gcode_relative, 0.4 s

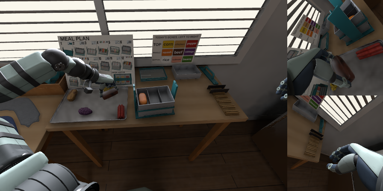R 543 -299 237, 0 0 -100, 99 -10 0, 12, tips 13 27 105, 20 52 105, 6 52 105, -8 34 55. L 474 344 93, 3 5 -100, -84 55 0, 53, tips 13 7 104, 13 -81 106, 5 -37 55, -8 -34 50. Base. Head 21 46. Camera 129 30 514, 65 25 -72, 35 -94 0

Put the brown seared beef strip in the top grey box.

T1 G91 G1 X0.0 Y0.0 Z0.0 A0.0 B0.0 C0.0 S12.0
T2 G91 G1 X10.7 Y-40.0 Z61.7 A-0.2 B-0.1 C11.6 S38.0
T2 M100 (middle) 0.0 -1.1 -1.8
T2 M100 (ring) 0.0 -1.0 -1.6
